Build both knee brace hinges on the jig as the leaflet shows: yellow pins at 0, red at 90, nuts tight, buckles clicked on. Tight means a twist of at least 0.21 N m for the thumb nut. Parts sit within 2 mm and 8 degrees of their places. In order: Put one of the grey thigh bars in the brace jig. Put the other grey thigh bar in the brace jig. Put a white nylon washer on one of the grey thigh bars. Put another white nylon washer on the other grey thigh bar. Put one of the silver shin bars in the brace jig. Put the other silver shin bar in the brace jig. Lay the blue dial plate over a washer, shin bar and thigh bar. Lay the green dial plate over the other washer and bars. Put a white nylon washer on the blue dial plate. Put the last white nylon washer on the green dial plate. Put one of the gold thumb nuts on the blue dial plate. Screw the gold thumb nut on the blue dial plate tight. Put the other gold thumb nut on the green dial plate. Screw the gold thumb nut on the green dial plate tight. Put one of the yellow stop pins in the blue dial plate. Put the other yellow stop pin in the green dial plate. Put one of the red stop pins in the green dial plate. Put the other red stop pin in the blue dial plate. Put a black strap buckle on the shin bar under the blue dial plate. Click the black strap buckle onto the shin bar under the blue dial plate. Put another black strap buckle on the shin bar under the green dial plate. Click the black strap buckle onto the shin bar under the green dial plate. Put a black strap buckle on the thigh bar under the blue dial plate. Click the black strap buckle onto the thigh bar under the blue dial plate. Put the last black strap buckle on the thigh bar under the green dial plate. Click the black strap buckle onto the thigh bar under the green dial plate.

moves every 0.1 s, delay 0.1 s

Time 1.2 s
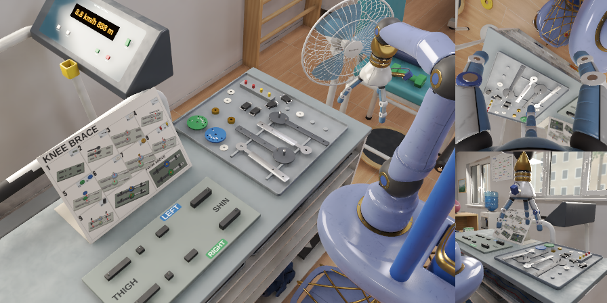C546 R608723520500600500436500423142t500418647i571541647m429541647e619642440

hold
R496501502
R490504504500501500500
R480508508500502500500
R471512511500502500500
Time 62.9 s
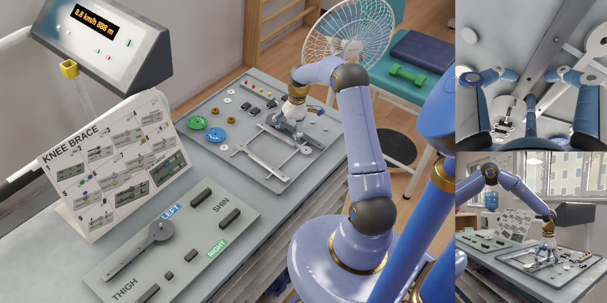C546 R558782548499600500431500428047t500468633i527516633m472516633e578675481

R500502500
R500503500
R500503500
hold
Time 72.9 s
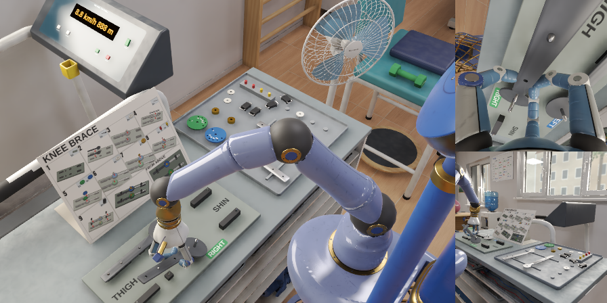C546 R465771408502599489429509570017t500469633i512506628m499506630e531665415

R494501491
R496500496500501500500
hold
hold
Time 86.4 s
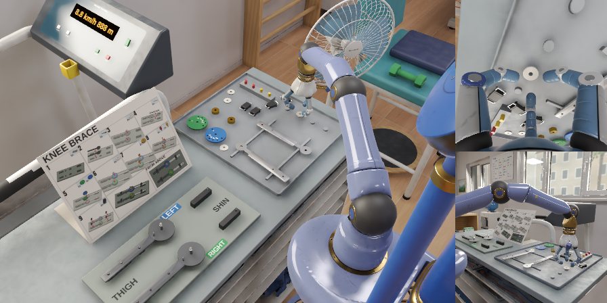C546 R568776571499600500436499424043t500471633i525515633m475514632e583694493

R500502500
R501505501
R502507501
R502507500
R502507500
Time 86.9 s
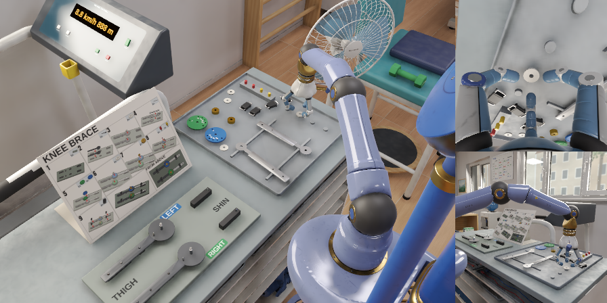C546 R568778571500600500436499424043t500471633i525515633m475514632e583695493

R501507500
R501507500
R500506500
R500506500
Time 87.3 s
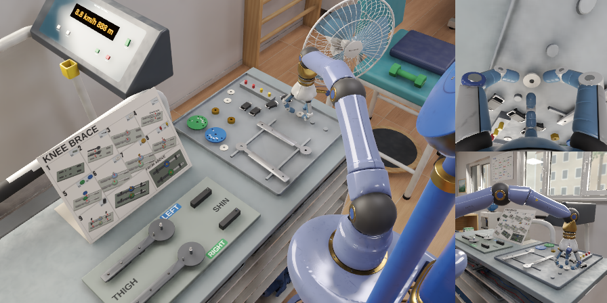C546 R569781571500600500436499424043t500471633i525515633m475514632e583696494

R500505500
R500505500
R500504500
hold
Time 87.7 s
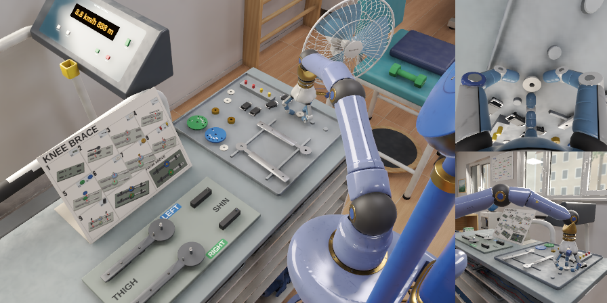C546 R569783571500600500436499424043t500471633i525515633m475514632e583697494

hold
hold
Rt500506500i496498500m504498500
hold
Rt500506500i496497500m504498500
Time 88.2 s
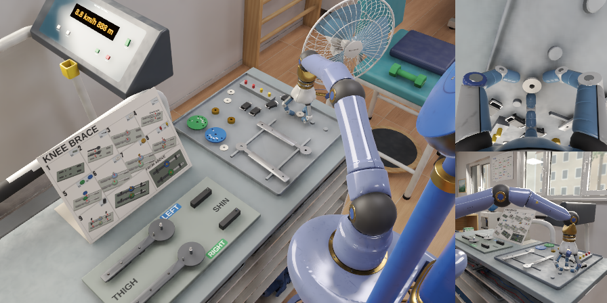C546 R569784571500600500436499424038t500474633i524514633m476514633e583698494

Ri496497500m504498500
Rt500503500i496497500m504498500
Ri495498500m504498500
Rt500503500i495498500m504497500
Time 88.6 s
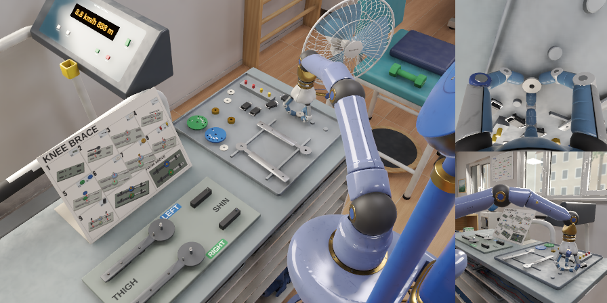C546 R569784571500600500436499424028t500478633i519511633m481511633e583698494

Rt500501500i499500500m500499500
Rt500501498i497499498m503499498
Rt500502497i495497496m505498496
Rm505498497
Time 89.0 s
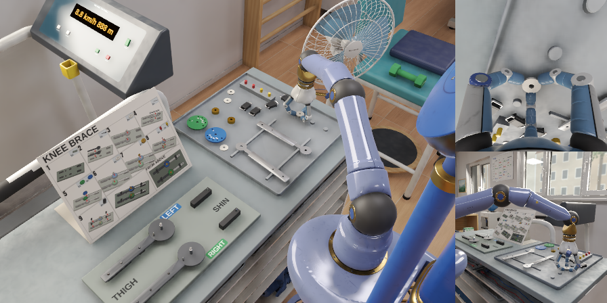C546 R569784571500600500436499424026t500479633i518510633m481510633e583698494

Rt500502499i496498498
hold
hold
hold
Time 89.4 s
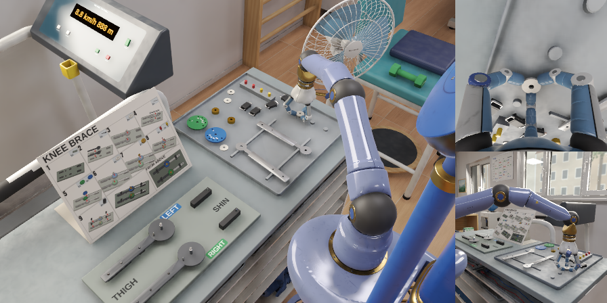C546 R569784571500600500436499424025t500479632i517510632m482510632e583698494

Ri496498498
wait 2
R500498500
R500495500
R500491500
R500489500
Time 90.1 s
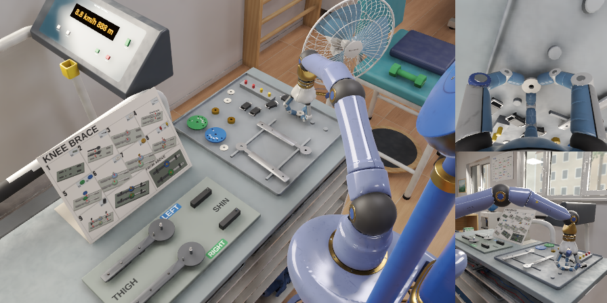C546 R569783572500600500436499424025t500479632i518509632m482510632e583697494

R499487499
R497484496500499500500
R492481491
R487478486
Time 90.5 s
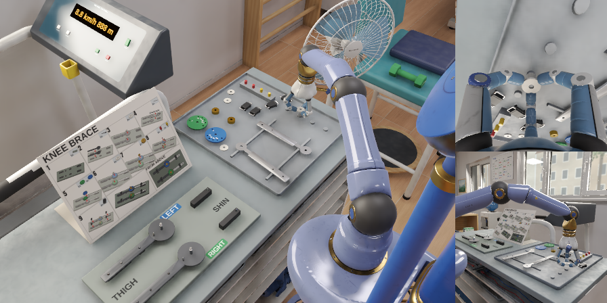C546 R568777571499600500436500423025t500479632i518509632m482510632e583694492

R483475480
R480474475
R478479472
R475485471
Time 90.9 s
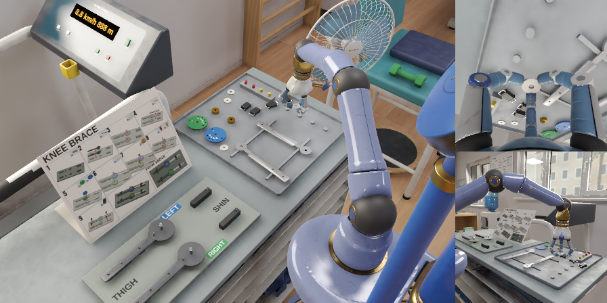C546 R561767563500600501436500423025t500479632i518509632m482510632e581681486

R472492469e486477480
R470497468
R471499467
R471499467
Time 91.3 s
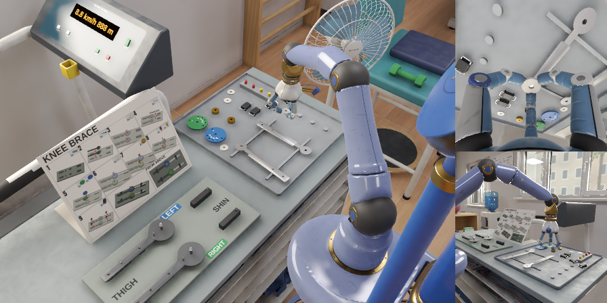C546 R549763549500600500436500423025t500479632i518509632m482510632e576670477

R471499466
R470499466
R469500466
R470501466
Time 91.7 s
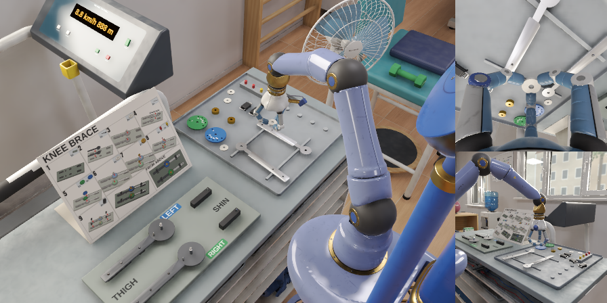C546 R537763534500600501436500423025t500479632i518509632m482510632e571663468

R471501466
R470501466
R470500466
R470499466
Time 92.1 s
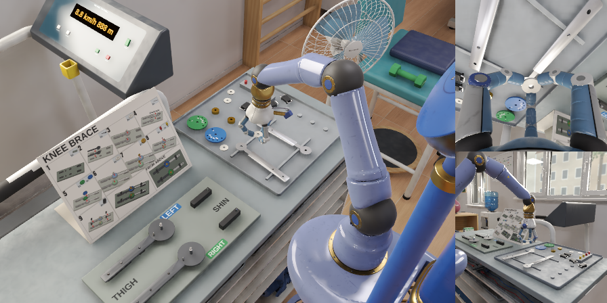C546 R524763519500600500436500423025t500479632i518509632m482510632e566660462

R471500466
R471500466
R471500468
R471500469
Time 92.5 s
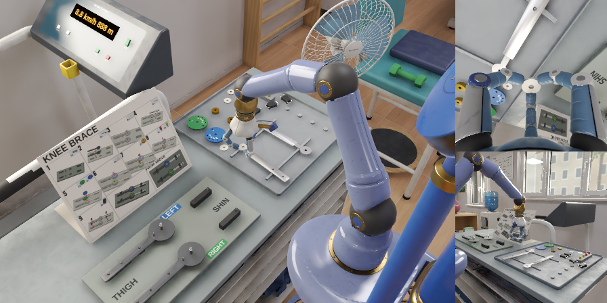C546 R511763504500600500436500423025t500479632i517509632m482510632e561657455

R472500469
R472499468
R471499467
R471500466
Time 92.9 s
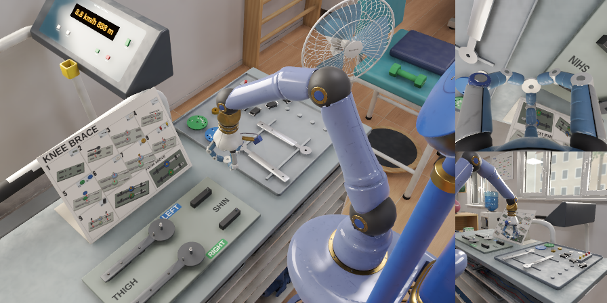C546 R498763490500600500436500423025t500479632i517509632m482510632e556657450

R470501466
R471501467
R470500467
R470500467
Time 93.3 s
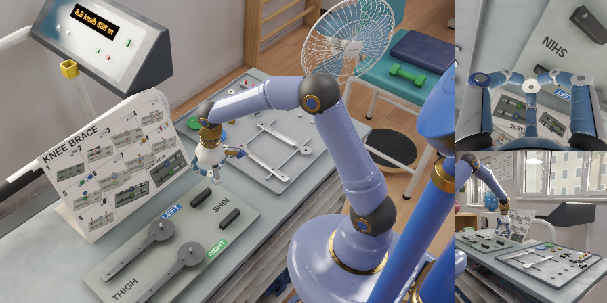C546 R485763475500600500436500423025t500479632i517509632m482510632e550658446

R469501467
R470501467t500501500i496498497m503497498
R472501468
R474501469
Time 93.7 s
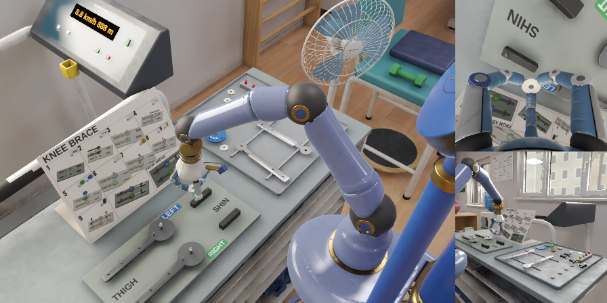C546 R472764461500600500436500423025t500479632i517509632m482510632e542662441

R477502472
R480502474
R481502477
R482503478
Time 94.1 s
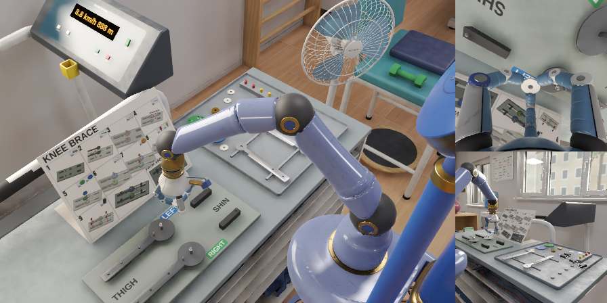C546 R462764448500600500436500423025t500479633i517509631m481509632e535666437

R483503480
R484502481
R487501485
R492501490
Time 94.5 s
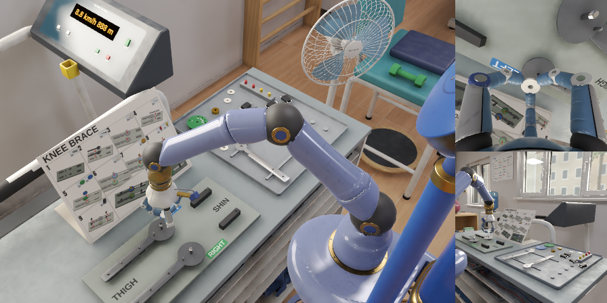C546 R454766439500600500436500423025t500479633i517509631m481509632e529670433

R496500496i497498499
R499500499
hold
hold
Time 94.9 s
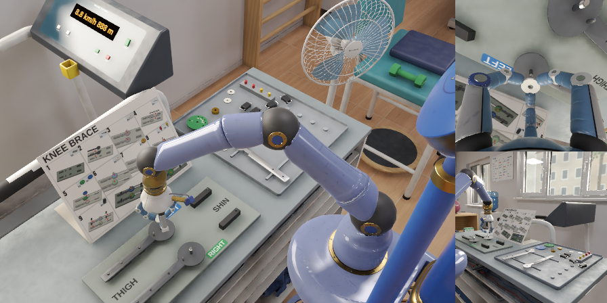C546 R452766436500600500436500423025t500479633i517508631m482509632e528671432

hold
R500501501
R500502501
R500503501t500503498i497499499m504499498
R499505500
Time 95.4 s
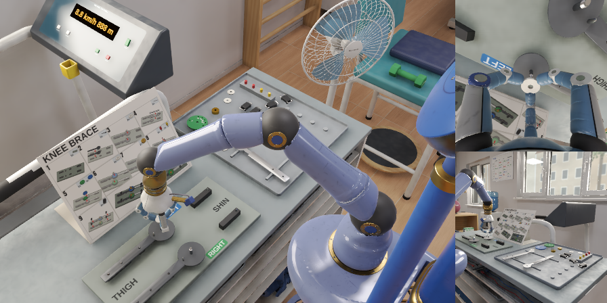C546 R452766436500600500436500423025t500479633i517508632m482509632e528672432

R499506500
R500505500
R500505501
R500505501
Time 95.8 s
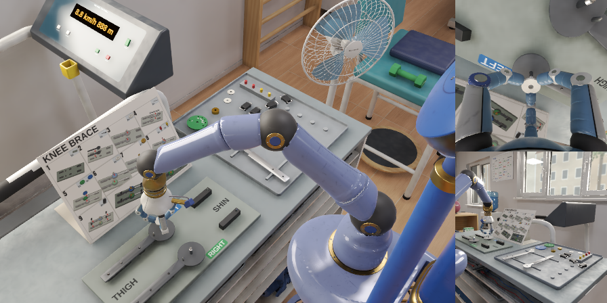C546 R452769436500600500436500423024t500479632i517509632m482510632e527673432

R500505500
R500504500
R500503500
R500502500
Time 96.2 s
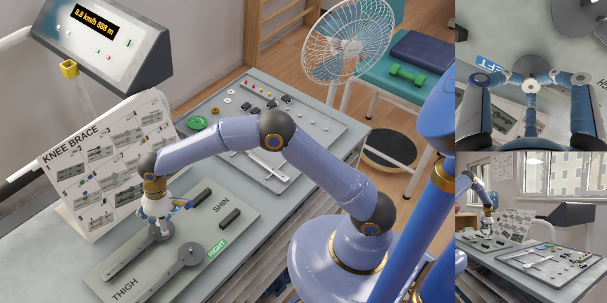C546 R452771437500600500436500423024t500479632i517509632m482510632e526674432

hold
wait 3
R500500499
R501501499
hold
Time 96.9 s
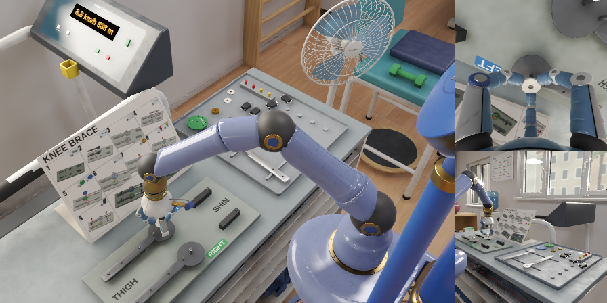C546 R451772436500600500436500423024t500479632i517509632m482510632e526674432

R500501500
R500502500
R500503500
R500503500
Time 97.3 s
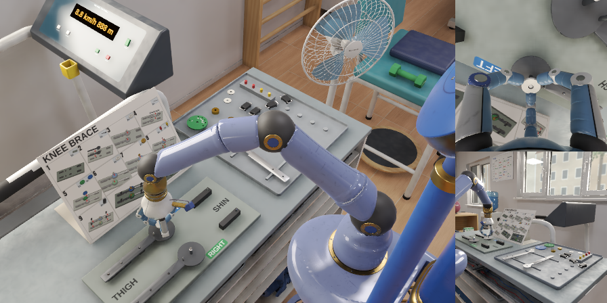C546 R452772436500600500436500423024t500479632i517509632m482510632e526674432

R500503500
R500504500t500502499m503497498
R501504500
R500504500
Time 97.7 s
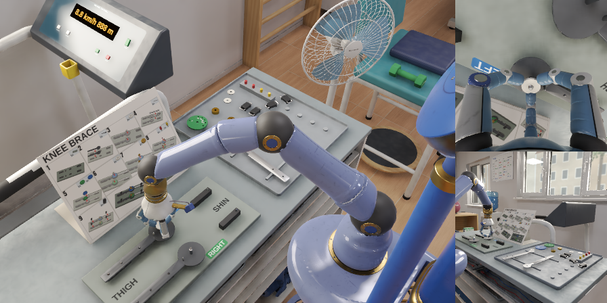C546 R452774436500600500436500423024t500479632i517509632m482510632e525675432

R500504500
R500505500
hold
hold
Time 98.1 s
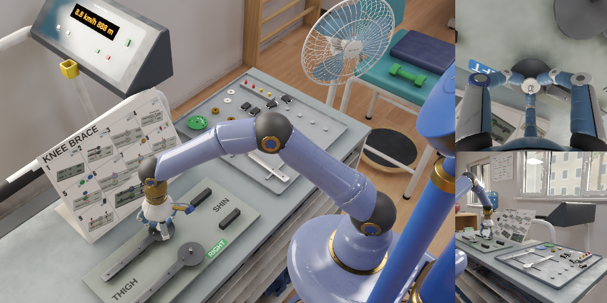C546 R452776436500600500436500423025t500479632i517509632m482509632e525676433

hold
R500499500t500501500i498499499m502499499
R500498500t500501500i499500500m501500500
Rt500499500i501500500m499500500
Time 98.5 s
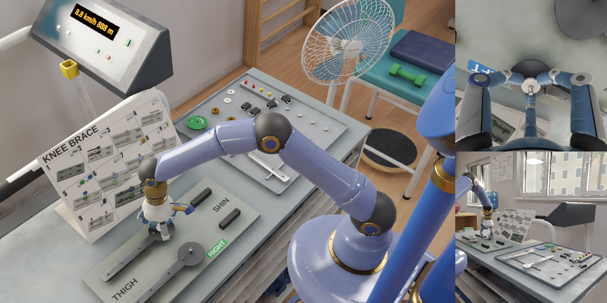C546 R452776436500600500436500423025t500479632i517509632m481509632e525676433

Rt500498500i502501500m499501500
Rt500497500i502501500m498501500
Rt500497500i503502500m497501500
Rt500495500i505504500m496503500
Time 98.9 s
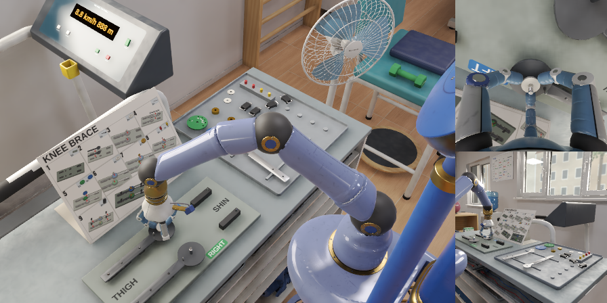C546 R452776436500600500436500423029t500476633i519510632m480511632e525675433

hold
hold
R500497500
R500493500
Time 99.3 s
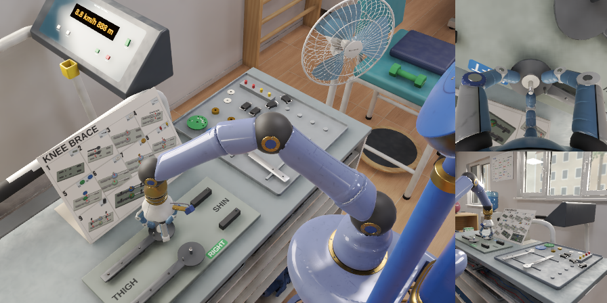C546 R452776436500600500436500423039t500472633i524513632m476513632e525675433

R500490500m499501500
R500487500
R500486500
R500487500
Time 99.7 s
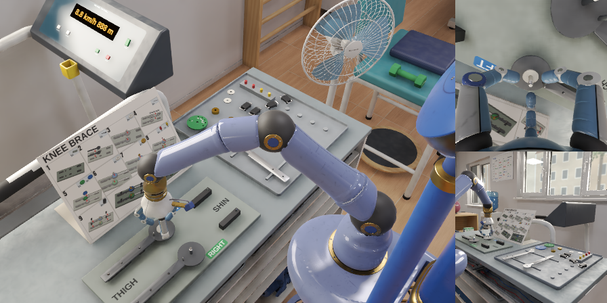C546 R451771436499600500436500423040t500472633i524513632m476514632e526674432

R500490500
R500492500
hold
hold
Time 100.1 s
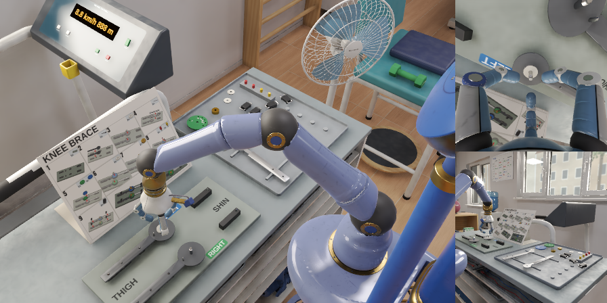C546 R452767436499600500436500423040t500472633i524513632m475514632e527672432

hold
R504498506
R509497513
R514496521
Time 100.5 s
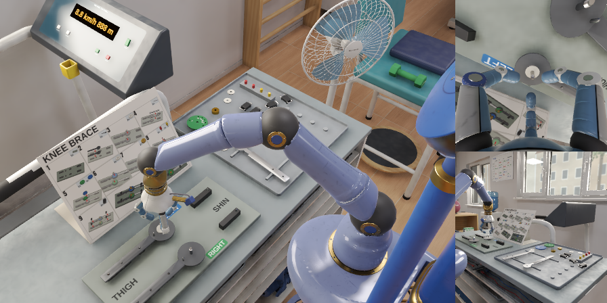C546 R453767438499600500436500423040t500472633i524513632m475514632e528672432

R518496527
R521495533
R522494536
R521495536
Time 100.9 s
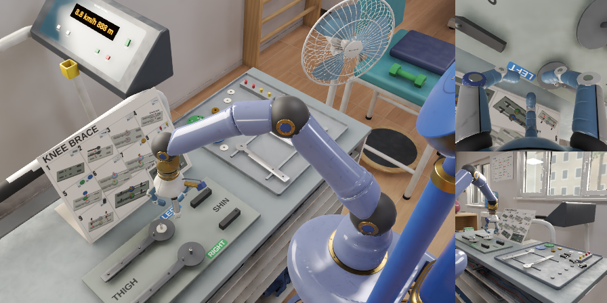C546 R460765451499600500436499423040t500472633i524513632m475514632e533667437

R519497536500499499500
R518500536
R518502537500499500500
R518503538500498500500
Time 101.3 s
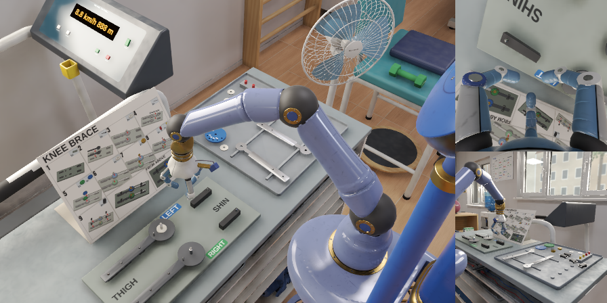C546 R469764466500600500437499422040t500472633i524513632m475514632e539665444

R518503540
R518504540501498500500
R518504539501498500500
R518503539500498500500e505505514
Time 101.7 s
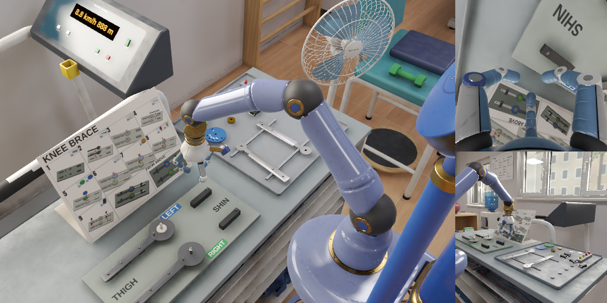C546 R477766484500600500440500420040t500472633i524513632m475514632e543666451

R517502540
R517502540501498500500
R517502539
R517503538500498500500
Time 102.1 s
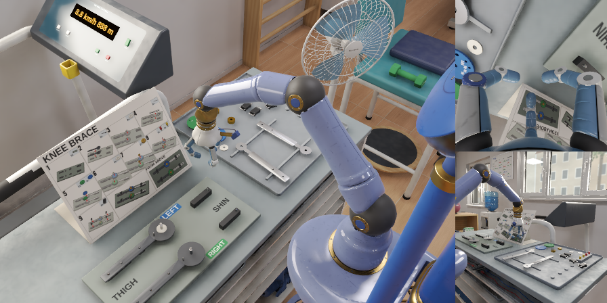C546 R484767501500600500442500419040t500472633i524513632m475514632e546669458

R518504537
R518505535501499500500
R516506532501499500500
R513508526
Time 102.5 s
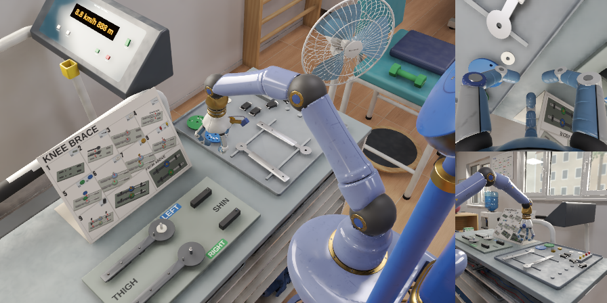C546 R491769517500600500444500417040t500472633i524513632m475514632e548673466

R511511520
R509512515
R507511513
R505509509
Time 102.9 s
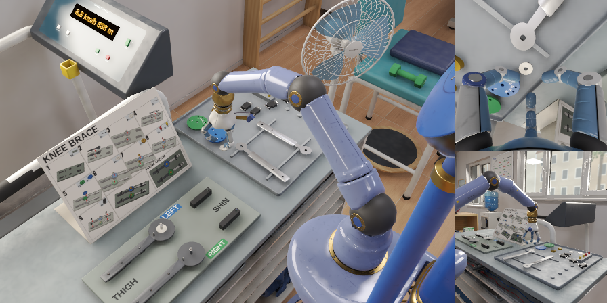C546 R496774525500600500444500417040t500472633i524513632m475514632e550678472

R503506505
R502503502
hold
hold
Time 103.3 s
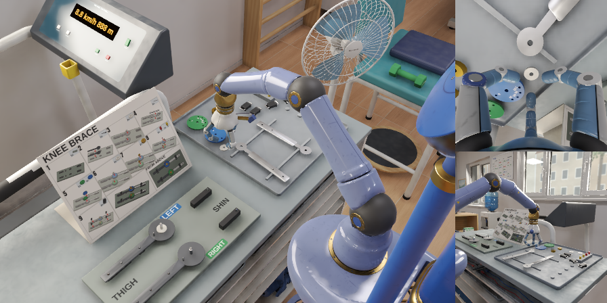C546 R497776527500600500444500417040t500472633i524513632m475514632e550680474

R500500500500499500500
hold
hold
hold
R499502500
